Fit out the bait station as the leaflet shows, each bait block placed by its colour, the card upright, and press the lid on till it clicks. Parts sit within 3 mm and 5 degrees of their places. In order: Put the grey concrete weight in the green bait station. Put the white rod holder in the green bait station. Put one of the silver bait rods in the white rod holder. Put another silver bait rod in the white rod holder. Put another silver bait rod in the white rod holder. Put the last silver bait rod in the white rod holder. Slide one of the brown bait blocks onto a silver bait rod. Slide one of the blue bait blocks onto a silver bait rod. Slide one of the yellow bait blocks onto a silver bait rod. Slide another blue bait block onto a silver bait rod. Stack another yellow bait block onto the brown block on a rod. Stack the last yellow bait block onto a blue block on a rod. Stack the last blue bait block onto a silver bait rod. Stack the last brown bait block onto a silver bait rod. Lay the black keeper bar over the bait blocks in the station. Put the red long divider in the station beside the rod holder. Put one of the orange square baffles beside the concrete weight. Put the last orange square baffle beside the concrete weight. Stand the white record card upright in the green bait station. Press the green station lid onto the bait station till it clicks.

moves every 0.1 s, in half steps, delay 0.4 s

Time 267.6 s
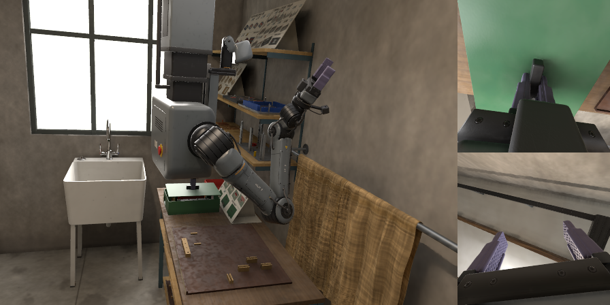C514 R584495538540414467517472594094e554626536 L460699762499600499529500404016e429579716

hold
hold
L501506501
L500516503
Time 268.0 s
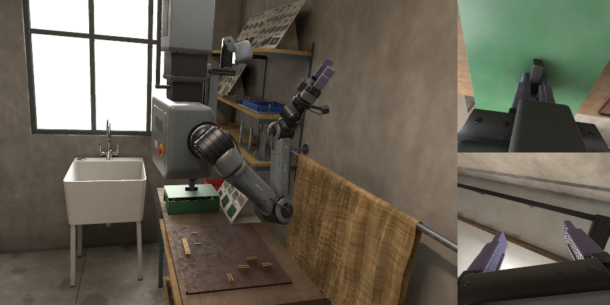C514 R584495538540414467517472594094e554626536 L459702764499600500530500405016e431580716

L501518501
L500514500
L499512501
L500512500
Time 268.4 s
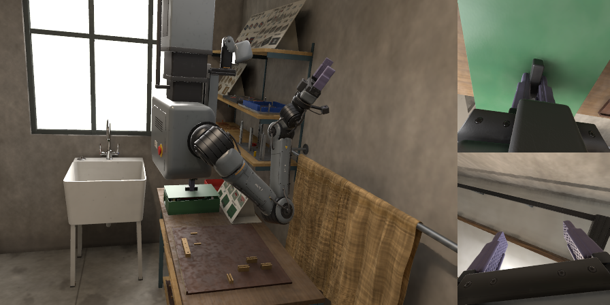C514 R584495538540414467517472594094e554626536 L459703764499600500530500405016e432581716

L500508500
hold
hold
L497512500500500500509
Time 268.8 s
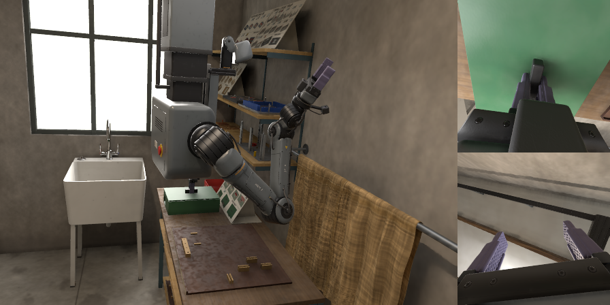C514 R584495538540414467517472594094e554626536 L459707764499600500530500405016e434583716

L499520499
L499526499
L499532499
L497532500
L497534500
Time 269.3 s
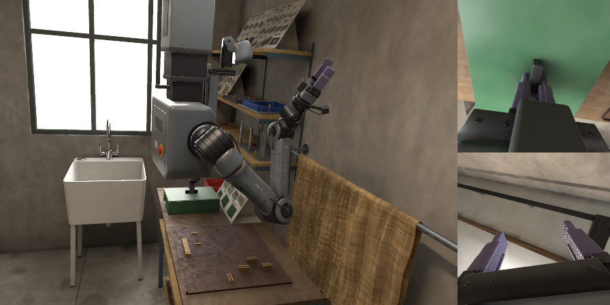C514 R584495538540414467517472594094e554626536 L459707764499600500530500405016e434583716

hold
hold
L497526500
L497518500
